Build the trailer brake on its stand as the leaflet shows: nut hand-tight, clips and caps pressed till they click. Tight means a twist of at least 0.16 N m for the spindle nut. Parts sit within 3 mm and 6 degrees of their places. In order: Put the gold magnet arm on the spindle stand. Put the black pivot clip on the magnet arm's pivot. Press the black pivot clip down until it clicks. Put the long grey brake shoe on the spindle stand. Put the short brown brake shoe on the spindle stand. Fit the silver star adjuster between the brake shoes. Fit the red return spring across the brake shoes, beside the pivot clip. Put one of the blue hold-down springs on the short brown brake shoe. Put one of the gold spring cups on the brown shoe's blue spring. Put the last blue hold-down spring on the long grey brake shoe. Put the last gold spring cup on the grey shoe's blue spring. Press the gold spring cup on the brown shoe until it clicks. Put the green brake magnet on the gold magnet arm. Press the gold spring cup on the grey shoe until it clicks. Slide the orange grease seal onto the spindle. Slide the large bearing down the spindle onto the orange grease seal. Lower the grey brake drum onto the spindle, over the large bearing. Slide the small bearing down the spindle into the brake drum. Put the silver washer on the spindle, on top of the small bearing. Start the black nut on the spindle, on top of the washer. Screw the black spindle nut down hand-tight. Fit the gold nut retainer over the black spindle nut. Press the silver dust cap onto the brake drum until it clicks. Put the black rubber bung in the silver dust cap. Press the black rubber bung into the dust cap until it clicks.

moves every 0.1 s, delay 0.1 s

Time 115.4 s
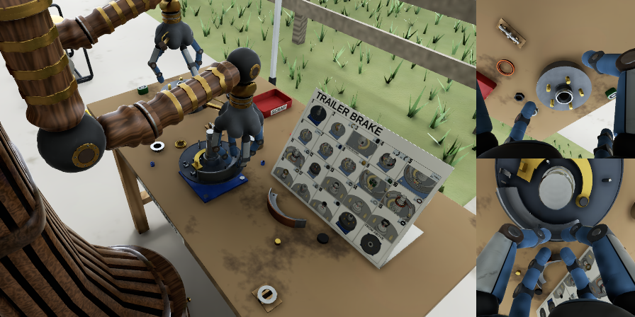C541 R499668443495600499595505532029t500476679i525500679m500524679r475500679e427599372 L448650532501600500419501441113t500566679i646500658m500434679r356500659e364598473

R507487490501488498500
R508492488501486498500
R509496487501484498500
R509499488501483498500
R508501491500483498500
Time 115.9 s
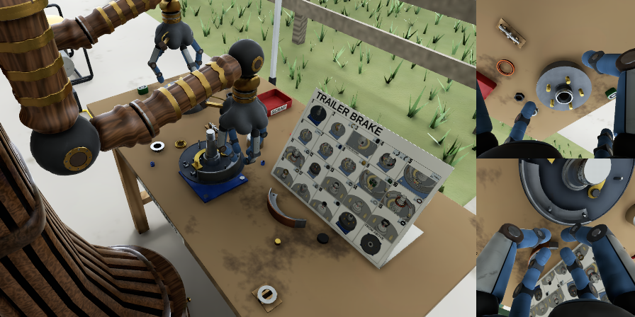C541 R503661437498600500585501553029t500476679i525500679m500524679r475500679e425598370 L448650532501600500419501441113t500566679i646500658m500434679r356500659e364598473

R506502493500483499500
R505502494500483500500
R505503494500483500500
R506503495500483500500
R506503495500483499500
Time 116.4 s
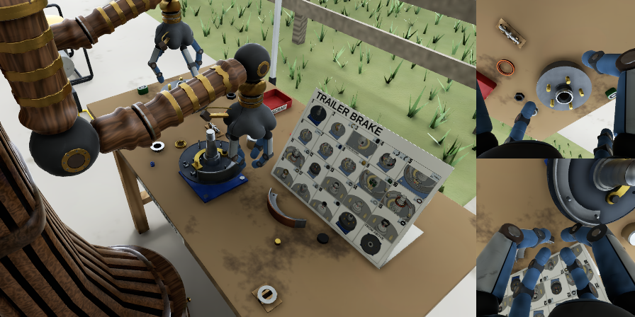C541 R507662433499600501563500578029t500476679i525500679m500524679r475500679e425598370 L448650532501600500419501441113t500566679i646500658m500434679r356500659e364598473

R506503495500483499500
R505503494500483500500
R505502494500483500500
R506502494500483500500
R506503495500482500500
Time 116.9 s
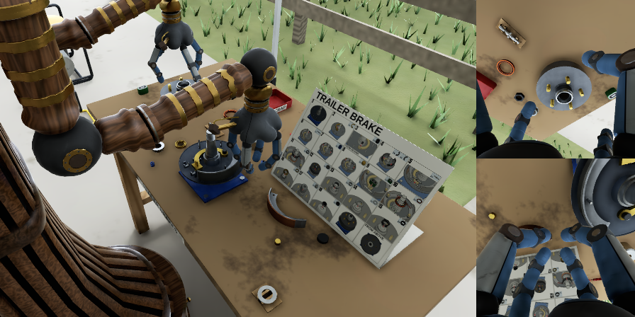C541 R510663430499600501534500594029t500476679i525500679m500524679r475500679e426599370 L448650532501600500419501441113t500566679i646500658m500434679r356500659e364598473

R506503495500482500500
R506502494500483499500
R505502494500484499500
R505503494500483500500
R505503495500483500500
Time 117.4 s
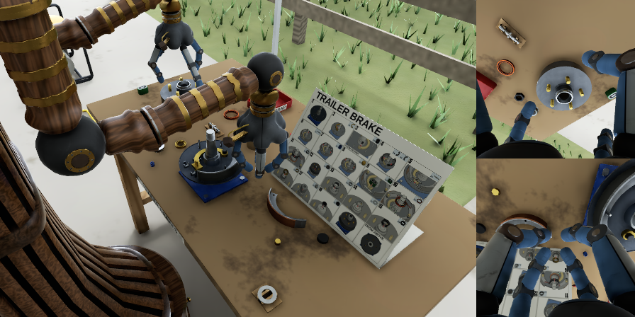C541 R514664428500600501501499600029t500476679i525500679m500524679r475500679e428599370 L448650532501600500419501441113t500566679i646500658m500434679r356500659e364598473

R506503495500483500500
R506503494500483499500
R506503494500483499500
R505503495499483500500
R506503495500483500500
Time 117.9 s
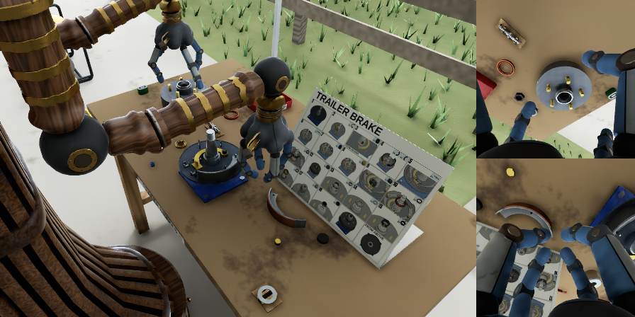C541 R518666425499600500468499595029t500476679i525500679m500524679r475500679e429599371 L448650532501600500419501441113t500566679i646500658m500434679r356500659e364598473

R506503494500483500500
R505503494500483499500
R505503495500483499500
R504506495500483500500
R504511496500484500500
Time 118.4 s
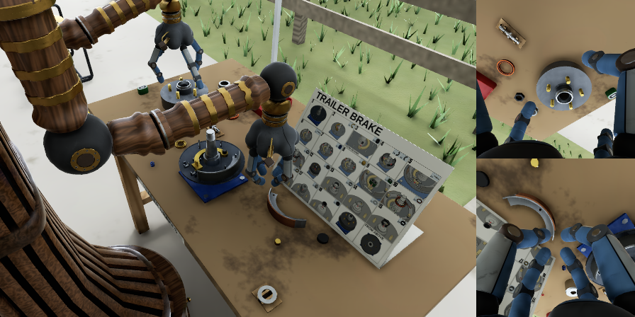C541 R521667422500600500438500579029t500476679i525500679m500524679r475500679e430599371 L448650532501600500419501441113t500566679i646500658m500434679r356500659e364598473

R503518497500486500500
R501521498500487499500
R499522499500489499500
R499520499500492500500
R499515499500494500500
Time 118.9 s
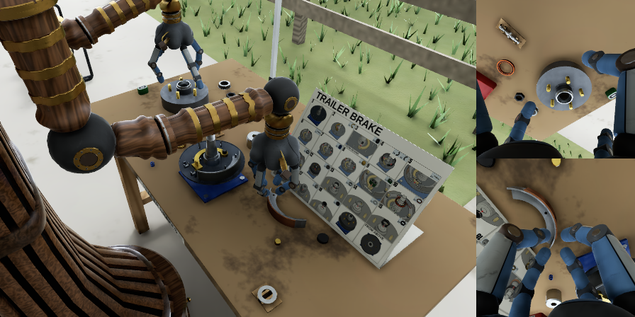C541 R523677421499600500420500560029t500476679i525500679m500524679r475500679e432598372 L448650532501600500419501441113t500566679i646500658m500434679r356500659e364598473

R499509499
R499504500500499499500
hold
hold
hold
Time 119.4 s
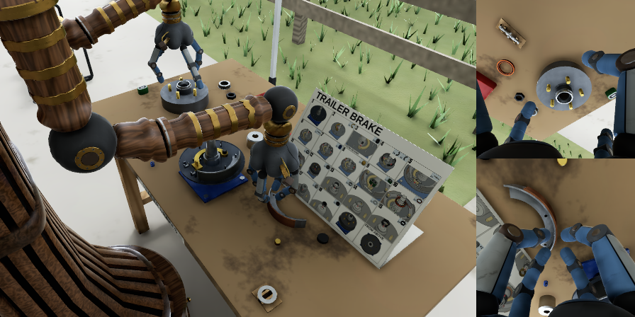C541 R523681421500600499416500555029t500476679i525500679m500524679r475500679e432598372 L448650532501600500419501441113t500566679i646500658m500434679r356500659e364598473

R499502499
R499503499
R499504499
R499505500501500500500
R500506500
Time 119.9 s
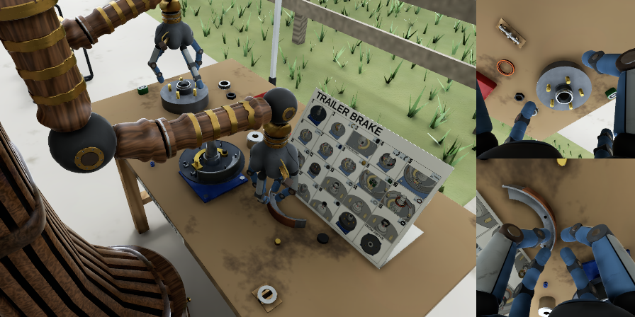C541 R523682421499600499416500555029t500476679i525500679m500524679r475500679e432598372 L448650532501600500419501441113t500566679i646500658m500434679r356500659e364598473

R500506499
R499506499
R499506499
R499506499
R499504499
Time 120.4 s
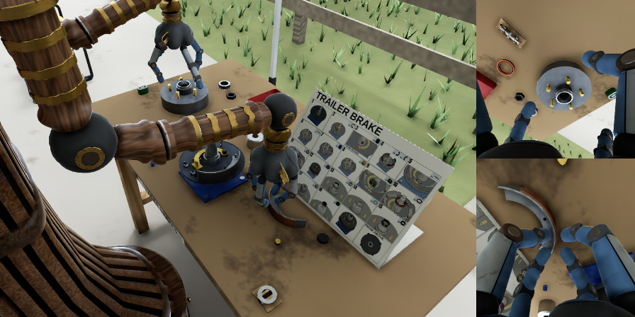C541 R523685421499600500416499555029t500476679i525500679m500524679r475500679e432598372 L448650532501600500419501441113t500566679i646500658m500434679r356500659e364598473

R499503500
R499504500
R500505500
R500506499
R499506499
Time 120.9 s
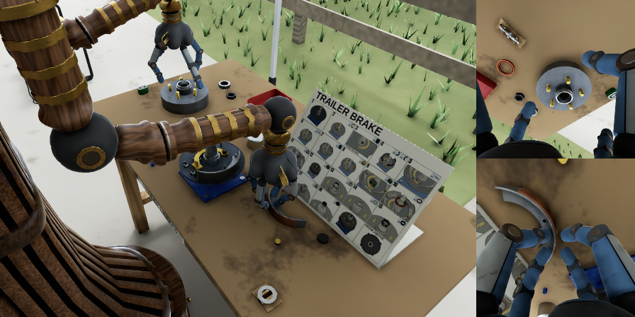C541 R523688421499600500416499555029t500476679i525500679m500524679r475500679e433598372 L448650532501600500419501441113t500566679i646500658m500434679r356500659e364598473

R499506500
R499506500
R500506500
R500506499
hold
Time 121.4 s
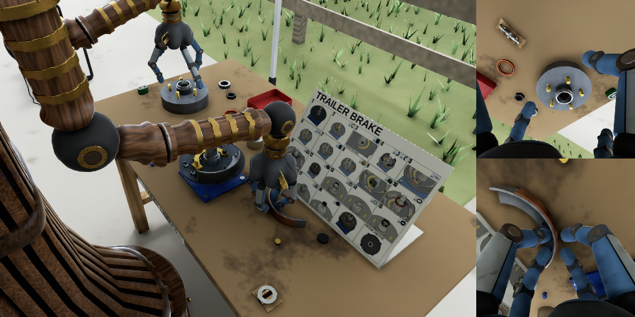C541 R523691421499600500416499555029t500476679i525500679m500524679r475500679e433598373 L448650532501600500419501441113t500566679i646500658m500434679r356500659e364598473

R499501500
hold
hold
R499501499t500502500i498500500m500498500r502500500
Rt500505500i495500500m500496500r505500500
Rt500505500i495500500m500496500
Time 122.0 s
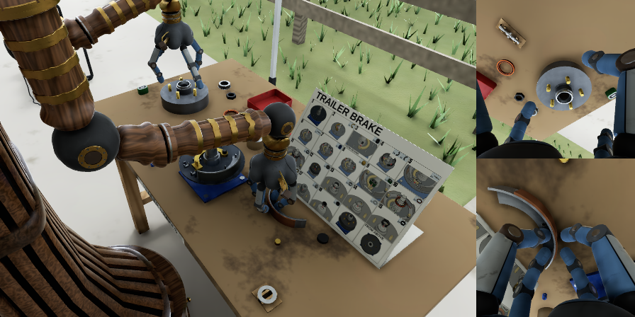C541 R523691421499600500416499555027t500477679i524500679m500523679r476500679e433598373 L448650532501600500419501441113t500566679i646500658m500434679r356500659e364598473

Rt500505500i494500500m500495500r505500500
Rt500505500i494500500m500495500r505500500
Rt500505500i494500500m500495500r505500500
Rt500506500i494500500m500495500r506500500
Rt500500499i498500499m500495500r506500499
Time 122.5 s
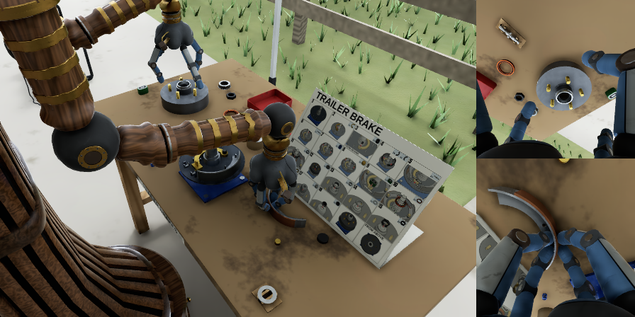C541 R523691421499600500416499555013t500484680i516500680m500517679r483500679e433598373 L448650532501600500419501441113t500566679i646500658m500434679r356500659e364598473

Rt500504497i493500496m500495497r506500497
Rt500514491i480499487m499482488r518501488
Rt500522487i469499479m499471479r528502480
Rt500518490i475498484m499476484r521503486
Ri477496485r519503488
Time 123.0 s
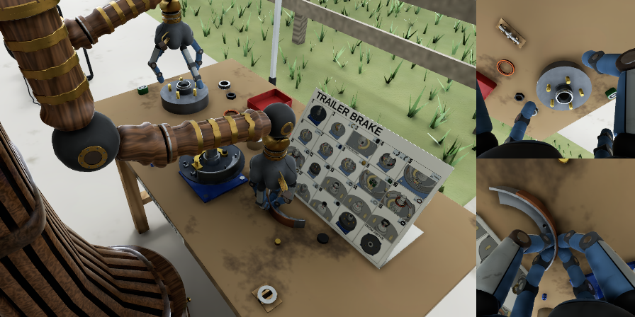C541 R523691421499600500416499555007t500487678i512502678m501514678r489498677e433598373 L448650532501600500419501441113t500566679i646500658m500434679r356500659e364598473

hold
Rt500516490i477495485r518504488
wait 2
R499498500
R499494500
R499487500i477494485r518505488
R500482500
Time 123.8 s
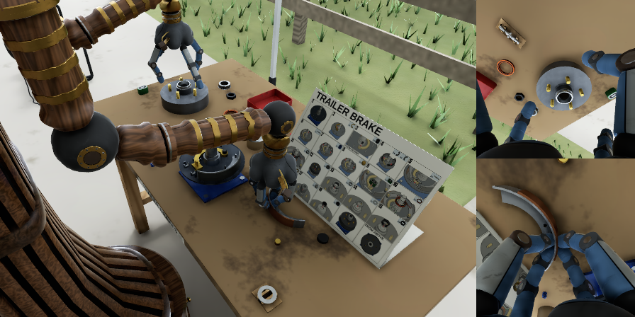C541 R522690421499600500416499555007t500487678i512502678m501514678r489498677e433598372 L448650532501600500419501441113t500566679i646500658m500434679r356500659e364598473

R500479499
R499479499t501519488i474493482m499473481r521506486
R499479499t501521486i471493479m499470478r524506483
R499481499t501523484i468493476m499467475r527506480
R499488499t501523484i468492476r527507480
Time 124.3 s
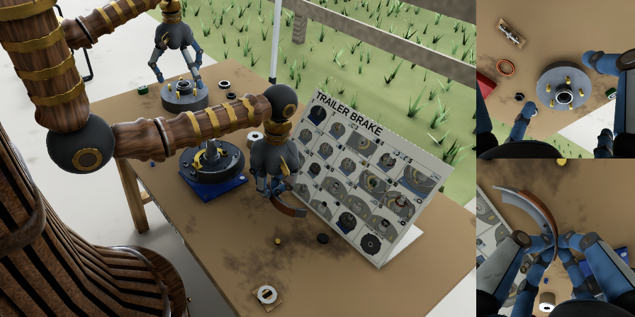C541 R523678421500600500416499555006t500488678i512502678m501513677r489498677e431599371 L448650532501600500419501441113t500566679i646500658m500434679r356500659e364598473

R499497500500500500500t501523484
R500500500
hold
hold
Rt501523484i468491476r526508481
R499498500500501499500
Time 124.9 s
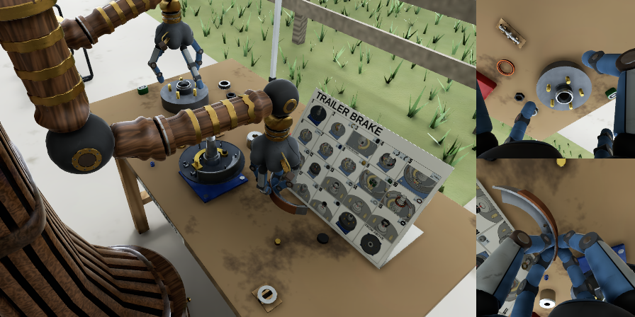C541 R523676421499600501416499555006t500488678i512502678m501513677r490498676e431599371 L448650532501600500419501441113t500566679i646500658m500434679r356500659e364598473

R498494500500502499500
R497488500500503500500
R495482501500505500500t501523484i468490476r526509481
R494476502500507500500
R494472502499508500500
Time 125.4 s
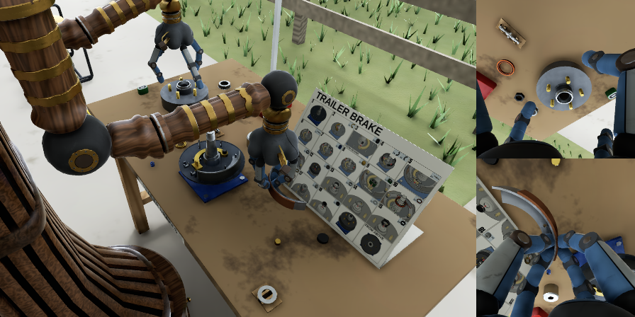C541 R521670421500600501420500560006t500488678i512502678m501513677r490498676e430599371 L448650532501600500419501441113t500566679i646500658m500434679r356500659e364598473

R494469502499509500500
R493468502500509500500t501523484i468489476r526510481
R491470505500510500500
R490474508500512501500
R488478513500513501500t501523484i468488476m499467475
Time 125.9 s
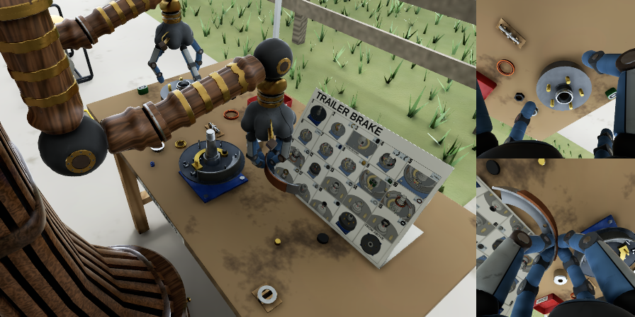C541 R518653423501600501433500574006t500488678i512502678m501513677r490498676e429599370 L448650532501600500419501441113t500566679i646500658m500434679r356500659e364598473

R485482518500515500500t501523484r525511482
R483485521499516500500t501523484
R482487522499517501500t501523484
R481489523500517501500t502523484i468487476
R480491524500517500500t502523484
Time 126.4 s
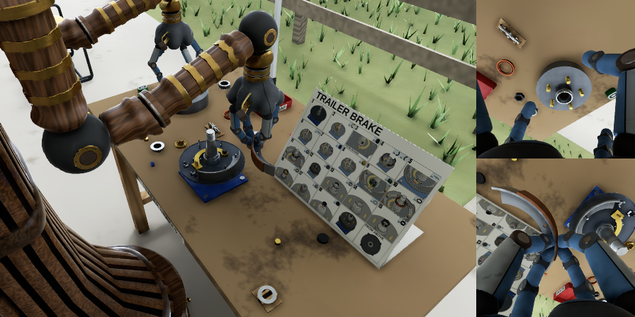C541 R509644434500600500458500591006t500488678i512502678m501513677r490498676e429599372 L448650532501600500419501441113t500566679i646500658m500434679r356500659e364598473

R480493524500518500500t502523484r525512482
R480495524500518501500t502523484
R479498523499517501500t502523484
R478500523499517501500t502523484i468486476
R478501523499517501500t502523484
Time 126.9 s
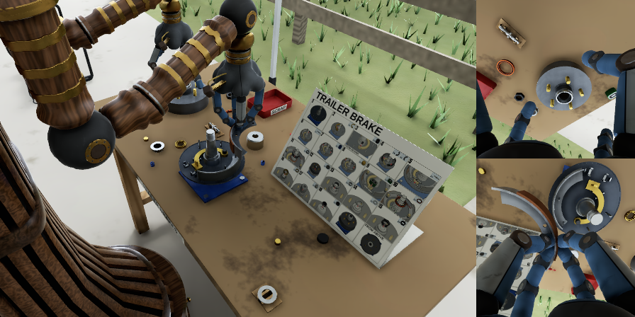C541 R498641448500600499490501600006t500488678i512502678m501513677r490498676e431598374 L448650532501600500419501441113t500566679i646500658m500434679r356500659e364598473

R477501523499518501500t502523484r524513483
R477500524499518501500t502523484
R477500523499517502500t502523484
R477500523499517502500t502523484
R479500523499518501500t502524484i468485476
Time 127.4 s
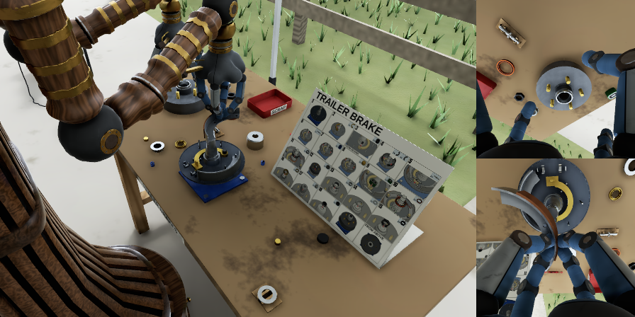C541 R486641461497600497524504597006t500488678i512502678m501513677r490499677e434598379 L448650532501600500419501441113t500566679i646500658m500434679r356500659e364598473

R479503522500516501500t502524483i468485475
R481506520500514501500t502524483r524514482
R484511515500512501500t502524483m498467474r524514483
R489517510500508501500t502524483
R493524506500505501500t502524483i468484475
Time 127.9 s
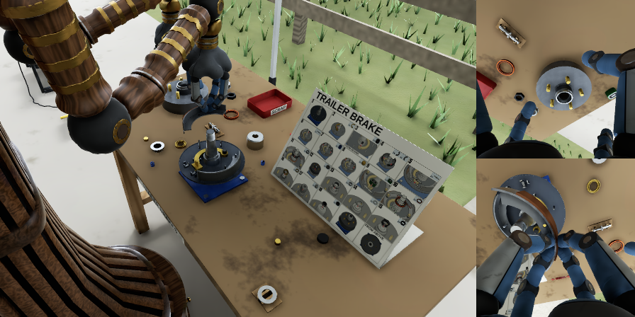C541 R477645472495600496550506587006t500488678i512502678m501513677r490499677e436598383 L448650532501600500419501441113t500566679i646500658m500434679r356500659e364598473

R497529502t502524483r523515483
R499530500t502524483
R499526499t503524483
R499520499t503524483
R499514499t503524483
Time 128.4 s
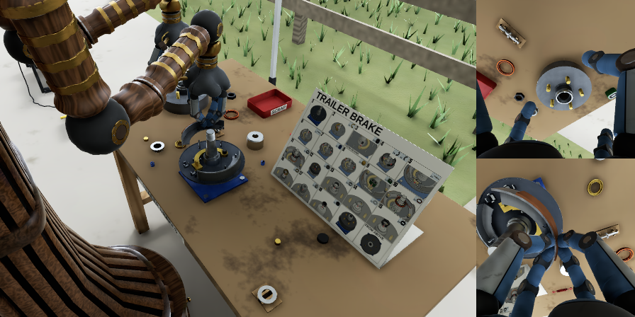C541 R475660474494600496552506585006t500488678i512501678m502513677r490499677e435598383 L448650532501600500419501441113t500566679i646500658m500434679r356500659e364598473

R500508499t503524483
R500503499t503524483r523516483
Rt503524483i468483475
Rt503524483
Rt503524483
R499501499t503524483m497467475r522516484
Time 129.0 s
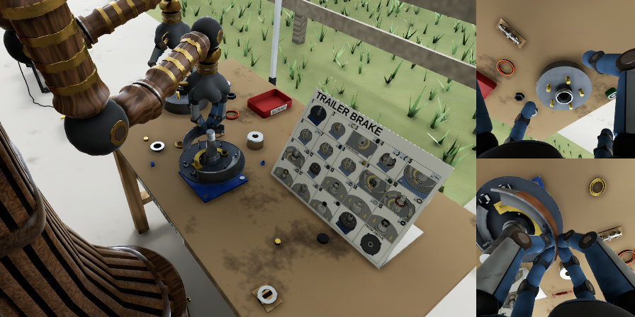C541 R476663474495600497552506585006t500488678i512501678m502513677r490499677e435598382 L448650532501600500419501441113t500566679i646500658m500434679r356500659e364598473

R499503499500501500500t503524483
R500504499t503524483
R500505499500501500500t503524483
R500505499500501500500t503524483
R500504499500501500500t503524483i468482474m497467474
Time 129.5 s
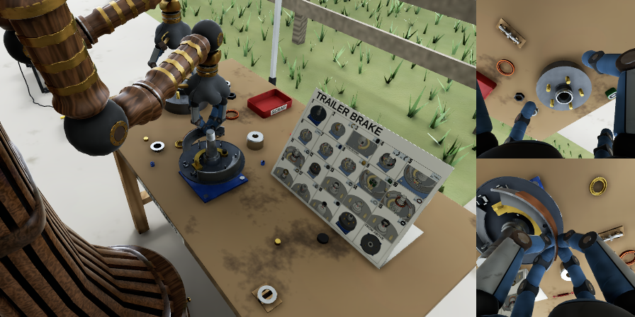C541 R476665474495600497554506584006t500488678i512501678m502513677r490499677e435598382 L448650532501600500419501441113t500566679i646500658m500434679r356500659e364598473

R500504499500501500500t503524483
R499505499500501501500t503524483
R499504499500501501500t503524483
R500502499500501500500t504524483
Rt504524482m496467474
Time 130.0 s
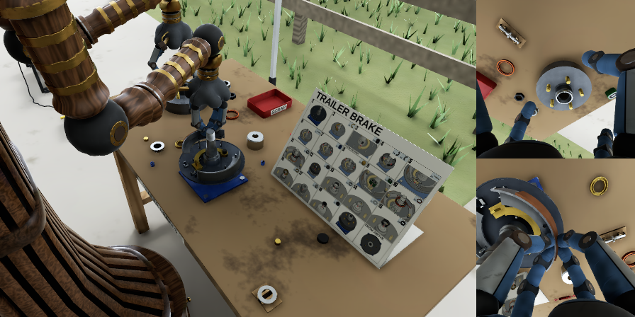C541 R476667473494600497555506583006t500488678i512501678m502513677r490499677e435598382 L448650532501600500419501441113t500566679i646500658m500434679r356500659e364598473

Rt504524482
Rt504524482
Rt504524483
R499501499t504524483
R499502499t504524483
R499502499t504524483
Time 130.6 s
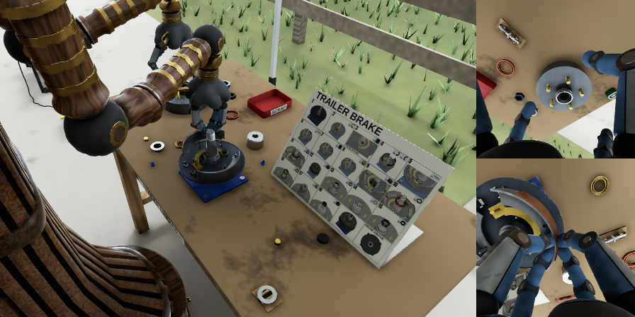C541 R476668473494600497555506583006t500488677i512501678m502513677r490499677e435598382 L448650532501600500419501441113t500566679i646500658m500434679r356500659e364598473

Rt504525483
R500501499t504525483
R500502499t504525482
R499502499500501500500t504525482
R499501500t504525482m495467474
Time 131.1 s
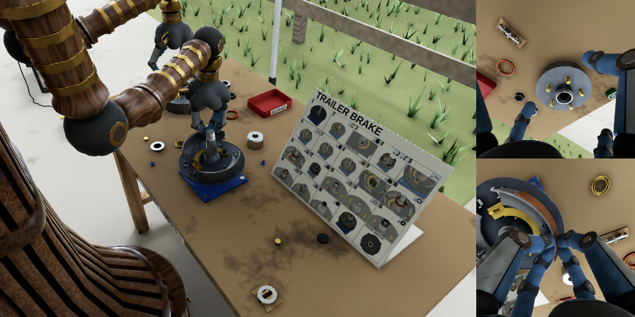C541 R476669473494600497555506583006t500488678i512501678m502513677r490499677e435598382 L448650532501600500419501441113t500566679i646500658m500434679r356500659e364598473

R499501500t504525482
R499502499t504525482
R500502499t504525482
R500502499t504525482i467483474
R499502499t504525482
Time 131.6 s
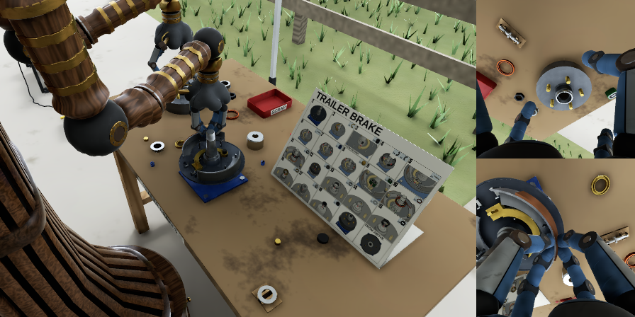C541 R476670473494600497556506583006t500488678i512501678m502513677r490499677e435598382 L448650532501600500419501441113t500566679i646500658m500434679r356500659e364598473

R499503499t504525482
Rt505525482
R499502499t505525482
R499502499t505525482
R499502499t505525482
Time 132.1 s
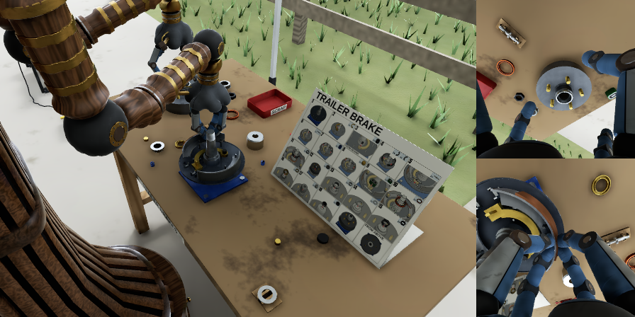C541 R476671473494600497556506583006t500488678i512501678m502513677r490499677e435598382 L448650532501600500419501441113t500566679i646500658m500434679r356500659e364598473

R499502499t505525482
R499502499t505525482
R500502499t505525482m494467474r521516485
R500502499t505525482
R499502500t505525482
